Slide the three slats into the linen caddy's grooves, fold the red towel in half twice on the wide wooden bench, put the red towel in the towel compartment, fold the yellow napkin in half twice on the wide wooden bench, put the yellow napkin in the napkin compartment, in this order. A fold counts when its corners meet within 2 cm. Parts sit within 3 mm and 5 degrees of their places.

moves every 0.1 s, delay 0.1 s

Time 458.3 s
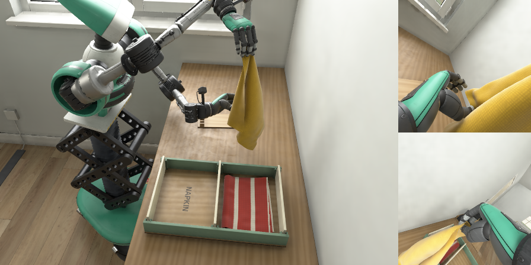C541 R543630502522591466548459422000t517550620i524557626m504554624r487551622l472553609e460624484 L547698517598514483483500401048t515485624i521422625m504422625r487421622l472419609e469716575

L500506500
L500504500
hold
hold
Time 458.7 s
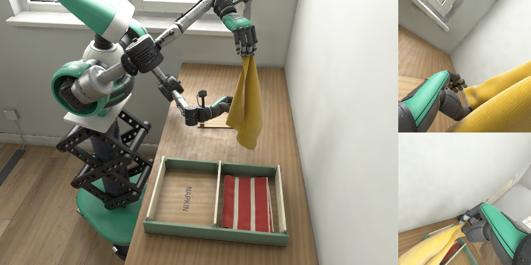C541 R543630502522591466548459422000t517550620i524557626m504554624r487551622l472553609e460624484 L547701517598514483483500401048t515485624i521422625m504422625r487421622l472419609e468717575

hold
hold
hold
hold
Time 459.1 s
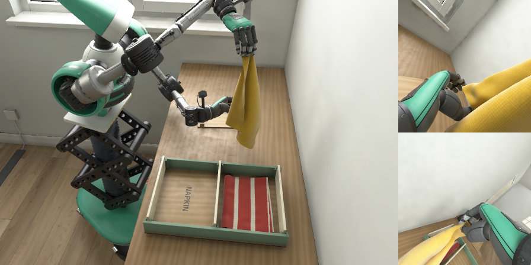C541 R543630502522591466548459422000t517550620i524557626m504554624r487551622l472553609e460624484 L547701517598514483483500401048t515485624i521422625m504422625r487421622l472419609e468717575

hold
hold
hold
hold
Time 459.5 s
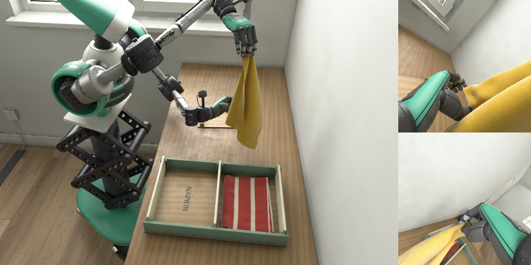C541 R543630502522591466548459422000t517550620i524557626m504554624r487551622l472553609e460624484 L547701517598514483483500401048t515485624i521422625m504422625r487421622l472419609e468717575

hold
hold
hold
hold
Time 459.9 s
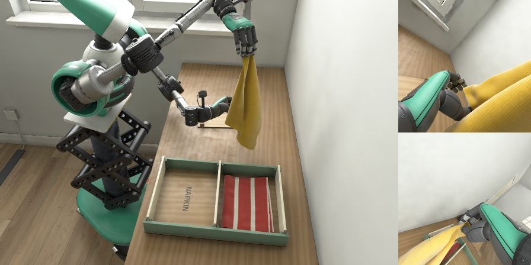C541 R543630502522591466548459422000t517550620i524557626m504554624r487551622l472553609e460624484 L547701517598514483483500401048t515485624i521422625m504422625r487421622l472419609e468717575

hold
hold
hold
hold
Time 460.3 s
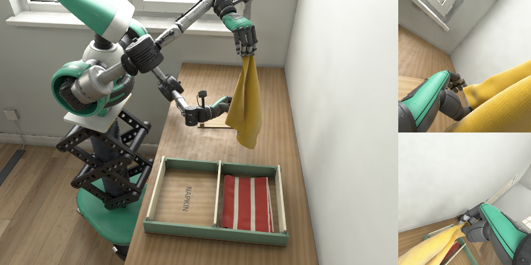C541 R543630502522591466548459422000t517550620i524557626m504554624r487551622l472553609e460624484 L547701517598514483483500401048t515485624i521422625m504422625r487421622l472419609e468717575

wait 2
R500498500 L500499500501500499500
R500496500500499500500 L500498500501500498500
R499493500500498500500 L499497501503499496500
R499490500500497500500 L498496501504498495500r500501500
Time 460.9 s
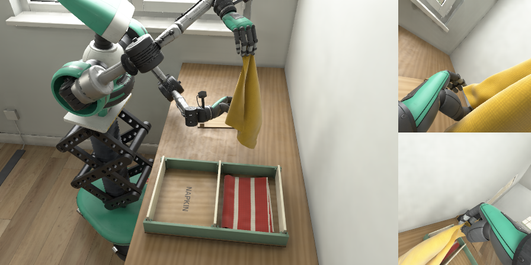C541 R543629502522591466549459423000t517550620i524557626m504554624r487551622l472553609e459623484 L547700517598512484483502401048t515485624i521422625m504422625r487421622l472419609e469716575

R499488500500496500500 L498495501506497492500
R499486500500495500500 L498494501507497490500
R499486500500495500500 L498494501508496490500
R500487500500495500500 L498494501508496490500t500499500r500501500l500502500
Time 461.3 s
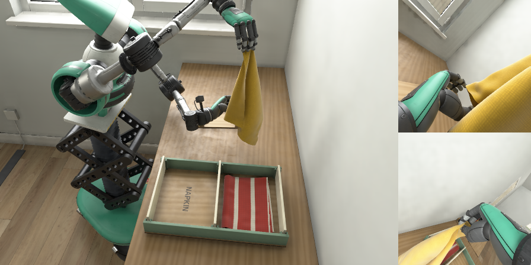C541 R543623502524591467554459426000t517550620i524557626m504554624r487551622l472553609e458621483 L546697518599500490490515402048t515485624i521422625m504422625r487422622l472419609e470715575

R500487499500495499500 L497494501507497490500m500501500l500501500
R500486499500495499500 L497494501507497490500
R499486499500495500500 L498494501508496489500
R499486500500495500500 L498493501508496489500t500499500r500501500l500501500e500499498
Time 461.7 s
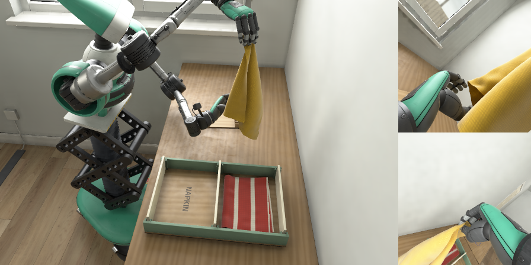C541 R543618502527591469559459431000t517550620i524557626m504554624r487551622l472553609e456619482 L545694518599485494498527404047t515484624i521422625m504423625r487422622l472420609e472714575

R499487500500495500500 L498493501508497490500i500501500r500500499l501500500
R499489500500496500500 L498494501508497490500
R499492500500497500500 L499494501507496489500r500499500l500499500
R500495501 L499494501507496489500l500500501
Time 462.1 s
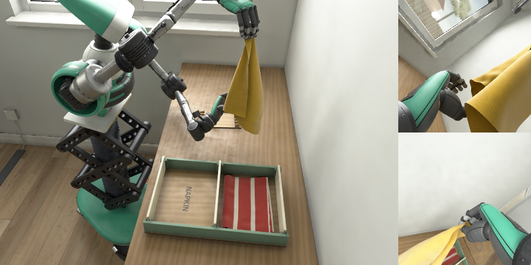C541 R543613502528591471563459434000t516550620i524557626m504554624r487551622l472553609e455618482 L545691519596473496507537407046t515483624i521423625m504423625r487423621l473420609e472713575

L498494501508497490500m500501500
L499494502508497490500r500501500l500501500e501499500
L499494501508497490500
L498494501507497490500t500499500r500502500e500499498
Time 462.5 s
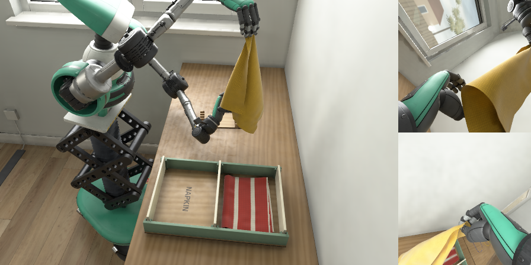C541 R543613502529591471564459435000t516550620i524557626m504554624r487551622l472553609e455618482 L544688519591459497518546413045t515483624i521423625m504423625r487422622l473421609e473712575

L499494501506497491500i500501500r500501500
L499496501505498493500
L499497501503498495500
L500498501502499497500
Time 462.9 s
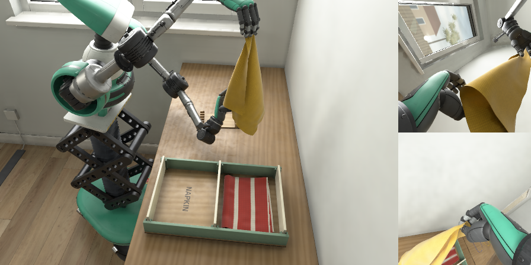C541 R543613502529591471564459435000t516550620i524557626m504554624r487551622l472553609e455618482 L543686520586448496527551418044t515483624i521424625m504424625r487424622l473421609e474711574

R499499500
L500499500
hold
hold
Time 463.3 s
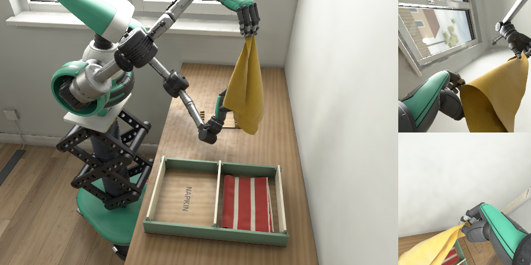C541 R543613502529591471564459435000t516550620i524557626m504554624r487551622l472553609e455617482 L543685520585447496529551419044t515483624i521424625m504424625r487424622l473421609e474710575

hold
hold
hold
hold
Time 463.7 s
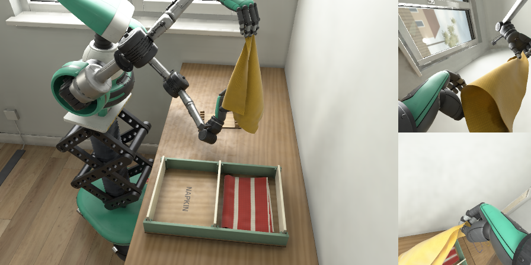C541 R543613502529591471564459435000t516550620i524557626m504554624r487551622l472553609e455617482 L543685520585447496529551419044t515483624i521424625m504424625r487424622l473421609e474710575

hold
hold
hold
hold
hold
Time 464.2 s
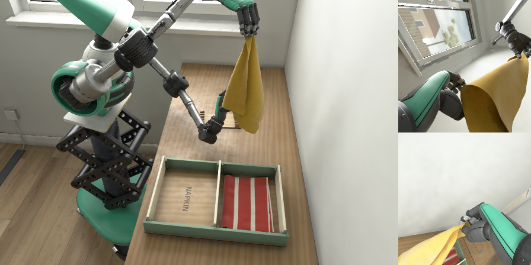C541 R543613502529591471564459435000t516550620i524557626m504554624r487551622l472553609e455617482 L543685520585447496529551419044t515483624i521424625m504424625r487424622l473421609e474710575

hold
hold
hold
hold
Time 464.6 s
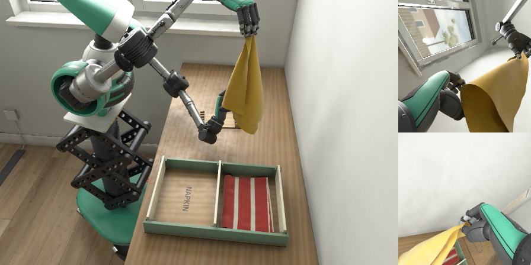C541 R543613502529591471564459435000t516550620i524557626m504554624r487551622l472553609e455617482 L543685520585447496529551419044t515483624i521424625m504424625r487424622l473421609e474710575

L499498500
L499496500
L498494501
L497492501
L497491500
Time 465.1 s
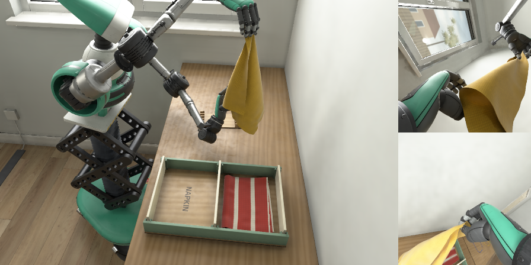C541 R543613502529591471564459435000t516550620i524557626m504554624r487551622l472553609e455617482 L542683520585447496528551419044t515483624i521424625m504424625r487424622l473421609e475710576

L497490500
L497490500
L497490500
L497490500
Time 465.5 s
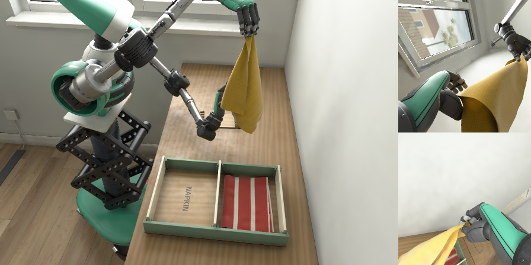C541 R543613502529591471564459435000t516550620i524557626m504554624r487551622l472553609e455617482 L541679520585447496528551419044t515483624i521424625m504424625r487424622l473421609e476710577

L497490500
L497491499
L497491499
L498493500
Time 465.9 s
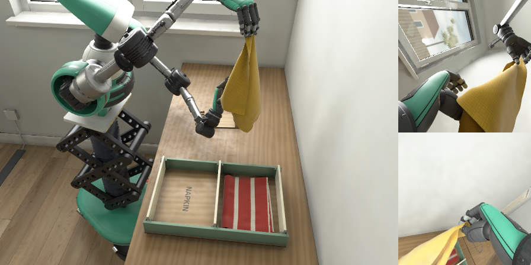C541 R543613502529591471564459435000t516550620i524557626m504554624r487551622l472553609e455617482 L540675519585447496528551419044t515483624i521424625m504424625r487424622l473421609e476710578

L498496500
L499498500
hold
hold
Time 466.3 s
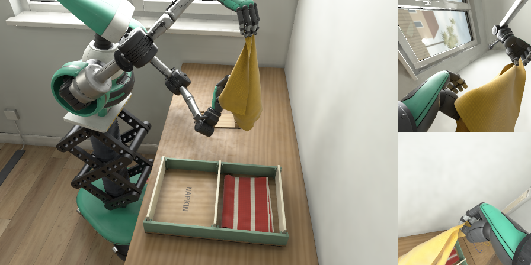C541 R543613502529591471564459435000t516550620i524557626m504554624r487551622l472553609e455617482 L540674520585447496528551419044t515483624i521424625m504424625r487424622l473421609e477709578

hold
hold
hold
hold
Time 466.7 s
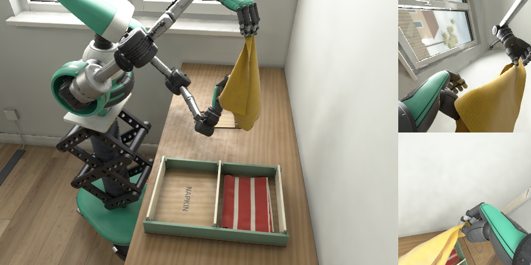C541 R543613502529591471564459435000t516550620i524557626m504554624r487551622l472553609e455617482 L540674520585447496529551419044t515483624i521424625m504424625r487424622l473421609e477709578

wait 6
Lm500501500r500504500l500504500
L500500499t500492499i500504500m500502500r500505500l500506500
L501500499t500498500i500502500r500502500l500502500
Lt500494500i500507500m500507500r500505500l500505500
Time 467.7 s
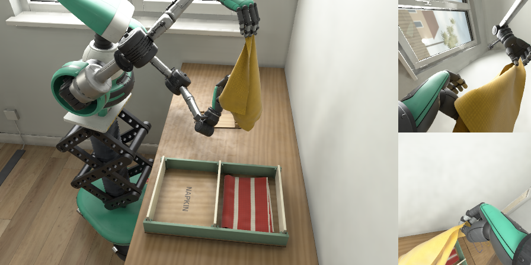C541 R543613502529591471564459435000t516550620i524557626m504554624r487551622l472553609e455617482 L540674519585447496528551419039t515479624i521426625m504425625r487427622l473425609e477709578

L501500499m500505500r500505500l500505500
L500501499t500494500i500507500m500506500r500507500l500508500
L500501498t500491500i500505500m500505500r500505500
Lt500494500i500507500m500507500r500505500l500505500
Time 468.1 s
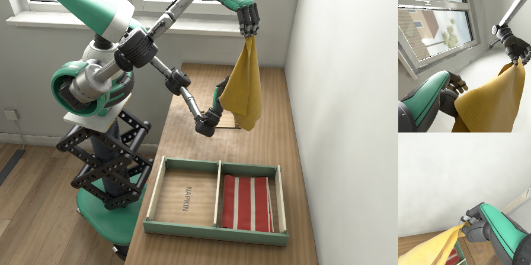C541 R543613502529591471564459435000t516550620i524557626m504554624r487551622l472553609e455617482 L540674519585447496529551419028t515475624i521432625m504431625r487433622l473432609e476709577

L501500499t500491500m500510500r500505500l500505500
Lt500497500i500505500m500505500r500505500l500505500
Lt500496500i500505500m500505500r500505500l500505500
L500500499t500496500i500505500m500505500r500505500l500505500
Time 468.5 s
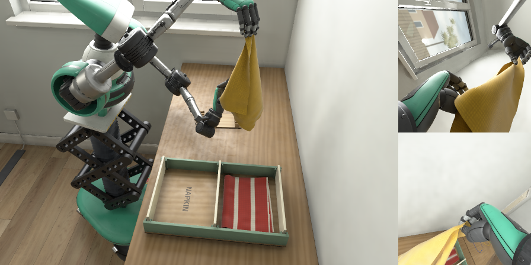C541 R543613502529591471564459435000t516550620i524557626m504554624r487551622l472553609e455617482 L541675518585447496529551419012t515466624i521439626m504440625r487439622l472438609e476709577

Li500506500r500505500l500505500
Lt500496500i500506500m500505500r500505500l500505500
Lt500496500i500506500m500505500r500505500l500505500
Lt500496500i500506499m500505500r500505500l500505500
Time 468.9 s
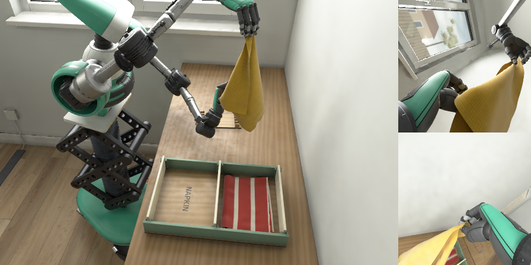C541 R543613502529591471564459435000t516550620i524557626m504554624r487551622l472553609e455617482 L541675518585447496529551419002t516462624i521446626m504445625r487445622l472444609e476709576

Lt499495500i500506499m500505500r500505500l500505500
Lt499494500i500506499m500505500r500506500l500505500
Lt500493500m500504500
Lt500492499m500502499
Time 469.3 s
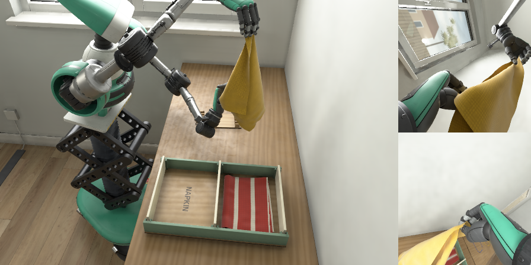C541 R543613502529591471564459435000t516550620i524557626m504554624r487551622l472553609e455617482 L541675518585447496529551419000t515461626i522449626m504450626r487452622l472450609e476709576

Lt502477491i498513495m501507496
Lt505461481i497522490m501513493
Lt506454473i496527486m502515491
Lt506454474m500515492
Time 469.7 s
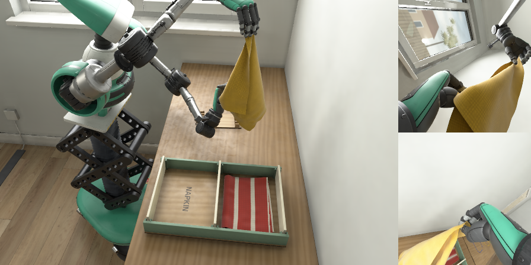C541 R543613502529591471564459435000t516550620i524557626m504554624r487551622l472553609e455617482 L541675518585447496529551419000t515459626i521451625m507450627r487453622l472451609e476709576

hold
Li496524487
hold
hold
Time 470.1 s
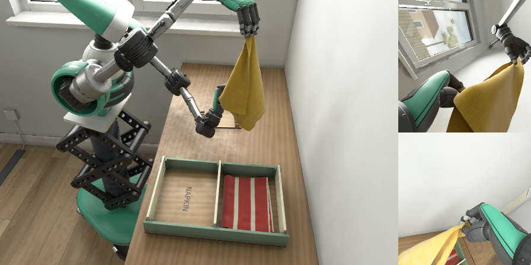C541 R543613502529591471564459435000t516550620i524557626m504554624r487551622l472553609e455617482 L541675518585447496529551419000t515458626i522451625m505451627r487453622l472451609e476709576

hold
hold
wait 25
R499500498500499500500 L499499500500500501500
R498499496 L498498499501501502500
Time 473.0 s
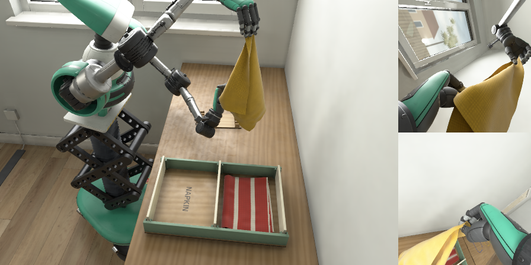C541 R543613502529591471564459435000t516550620i524557626m504554624r487551622l472553609e455617481 L541675518585447496528551419000t515458625i522450625m505451627r487453622l472451609e476709577

R497499491500498500500 L497497498502502503500
R495498487500497500500 L495495497502503504500
R493498483501496500500e493498475 L492493495503505506500
R492498479501496501500 L490492493504506508500
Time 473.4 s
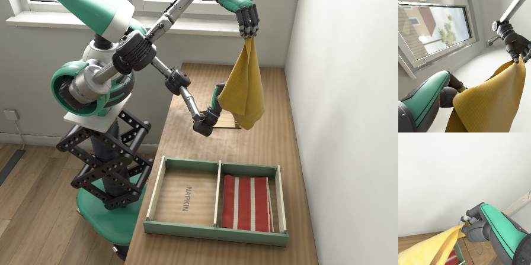C541 R541612497530591472566459437000t516550620i524557626m504554624r487551622l472553609e454617473 L539673517587452492522555419000t515458625i522450625m505451627r487453622l472451609e476711580

R491497477501495501500 L490492494504506508500
R491497477501495500500 L491491494504506508500
R490499476501495500500 L491491494504506508500
R490500477501495501500 L491491494504506508500
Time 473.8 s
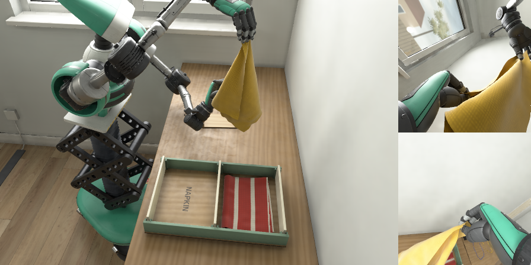C541 R537612486531592476571461442000t516550620i524557626m504554624r487551622l472553609e450618460 L535670513592466480506562422000t515457625i522450625m505450627r487453622l472451609e476713585

R490500477501495501500 L491491494504506508500e501499509
R491501477501495501500 L491491494504506508500
R491501477501495501500 L491491494504506508500
R491501477501495501500e486506476 L492492494504506508500
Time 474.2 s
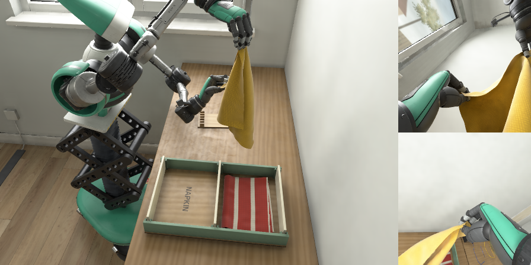C541 R534612476532593480576462447000t516550620i524557626m504554624r487551622l472553609e446621449 L531667510593479470491566426000t515457625i522450626m505450627r487453622l472451609e476713588

R491501478501495500500 L492491493504506508500
R490501478501495500500 L492490493504506508500
R490503478501495501500 L492491493504506508500
R490502480501495501500 L492491493504506508500
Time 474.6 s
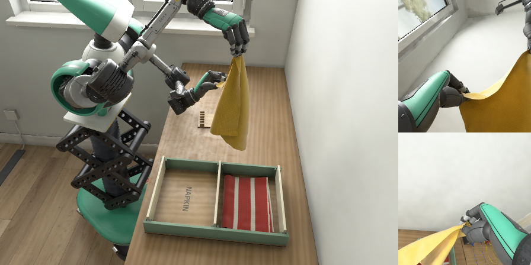C541 R530613467533593484580463453000t516550620i524557626m504554624r487551622l472553609e440625440 L528663507591493460476568431000t515457625i522450626m505450627r487453622l472451609e475712589

R494501488 L495495495502504505500t506457475
hold
hold
R500500501
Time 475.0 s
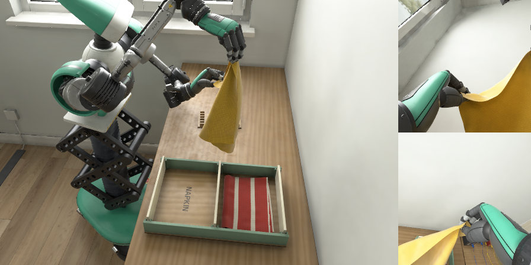C541 R528613464533593485582464455000t516550620i524557626m504554624r487551622l472553609e438626437 L527662505590497457470568433000t515457625i522450626m505450627r487453622l472451609e475713588

hold
L499499500
hold
R500499499
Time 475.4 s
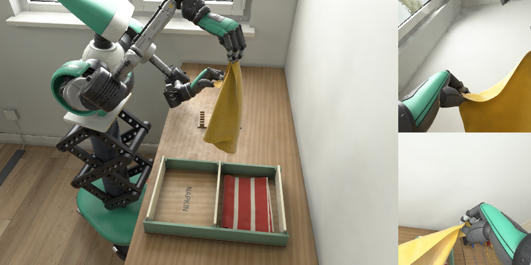C541 R528613464533593485582464455000t516550620i524557626m504554624r487551622l472553609e438626437 L527662505590497457470568433000t515457625i522450626m505450627r487453622l472451609e475713588

hold
hold
hold
hold
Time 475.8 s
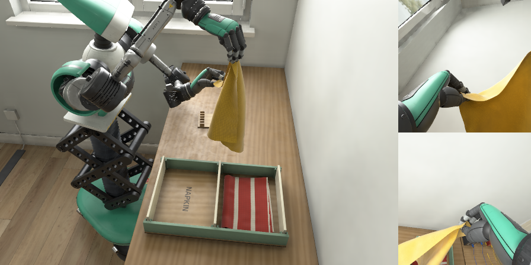C541 R528613463533593485582464455000t516550620i524557626m504554624r487551622l472553609e438626437 L527662505590497457470568433000t515457625i522450626m505450627r487453622l472451609e475713588

hold
hold
hold
hold
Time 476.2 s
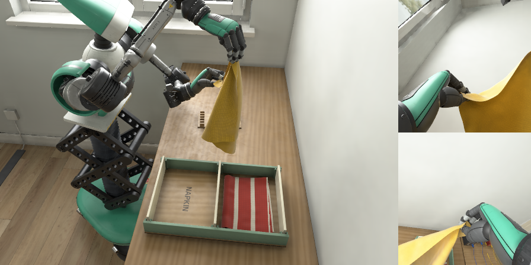C541 R528613463533593485582464455000t516550620i524557626m504554624r487551622l472553609e438626437 L527662505590497457470568433000t515457625i522450626m505450627r487453622l472451609e475713588

hold
hold
hold
hold
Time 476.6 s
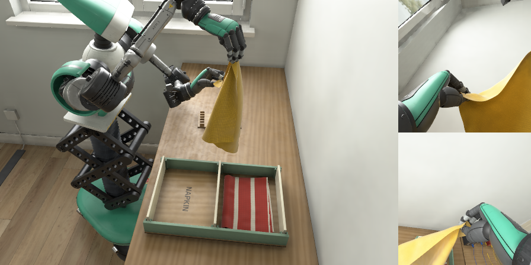C541 R528613463533593485582464455000t516550620i524557626m504554624r487551622l472553609e438626437 L527662505590497457470568433000t515457625i522450626m505450627r487453622l472451609e475713588

hold
hold
hold
hold
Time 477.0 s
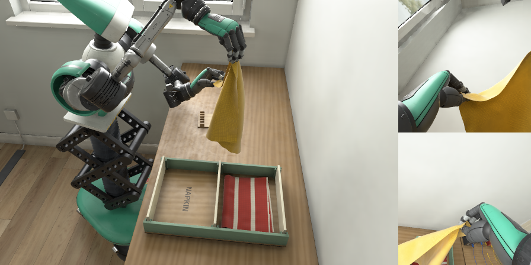C541 R528613463533593485582464455000t516550620i524557626m504554624r487551622l472553609e438626437 L527662505590497457470568433000t515457625i522450626m505450627r487453622l472451609e475713588

hold
hold
hold
hold
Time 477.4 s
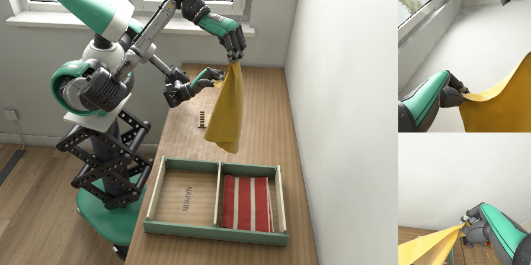C541 R528613463533593485582464455000t516550620i524557626m504554624r487551622l472553609e438626437 L527662505590497457470568433000t515457625i522450626m505450627r487453622l472451609e475713588

hold
hold
hold
hold
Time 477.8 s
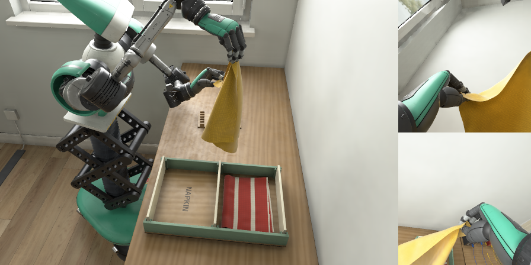C541 R528613463533593485582464455000t516550620i524557626m504554624r487551622l472553609e438626437 L527662505590497457470568433000t515457625i522450626m505450627r487453622l472451609e475713588

hold
hold
hold
hold
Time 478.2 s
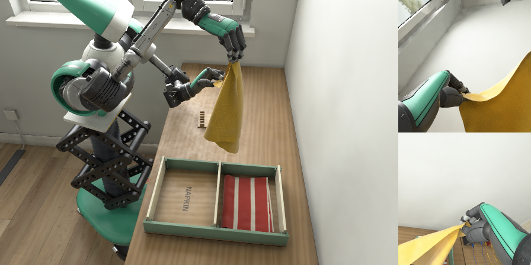C541 R528613463533593485582464455000t516550620i524557626m504554624r487551622l472553609e438626437 L527662505590497457470568433000t515457625i522450626m505450627r487453622l472451609e475713588

hold
hold
hold
hold
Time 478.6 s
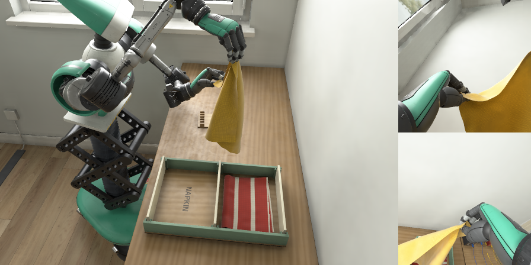C541 R528613463533593485582464455000t516550620i524557626m504554624r487551622l472553609e438626437 L527662505590497457470568433000t515457625i522450626m505450627r487453622l472451609e475713588

hold
hold
hold
R495501492500498500500 L497497497502503504500
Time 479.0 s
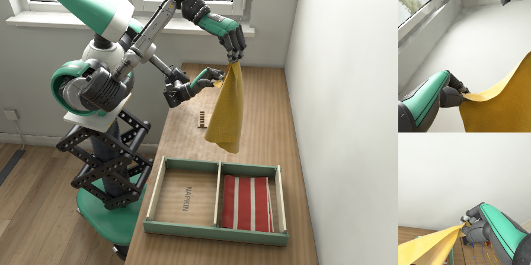C541 R528613463533593485582464455000t516550620i524557626m504554624r487551622l472553609e438626437 L527662505590497457470568433000t515457625i522450626m505450627r487453622l472451609e475713588

R491503482501496500500 L493493493504505507500
R490504477501495500500 L491491491504506508500
R490505476501494500500e483509484 L491491490504506509500
R490505478501494501500 L492491491504507509500
